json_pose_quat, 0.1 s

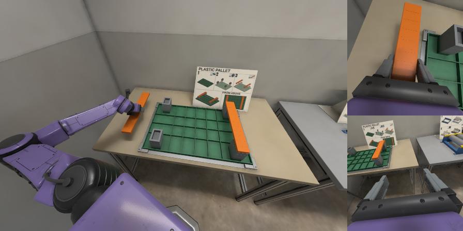R 300 -473 257, 84 37 -39, 43 -90 5, 94. L 452 562 95, 59 29 -76, 44 -90 1, 60. Base. Head 34 46. Camera 117 46 622, 58 39 -72, 56 -83 0
{"right": {"position": [0.300, -0.473, 0.257], "rotation": [0.100, -0.811, -0.196, -0.543], "gripper": 0.094}, "left": {"position": [0.452, 0.562, 0.095], "rotation": [0.077, -0.912, -0.213, -0.341], "gripper": 0.060}, "base": [0.000, 0.000, 0.000], "head": [0.599, 0.800]}

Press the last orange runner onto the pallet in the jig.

{"right": {"position": [0.300, -0.474, 0.257]}, "left": {"position": [0.463, 0.523, 0.108], "gripper": 0.050}}
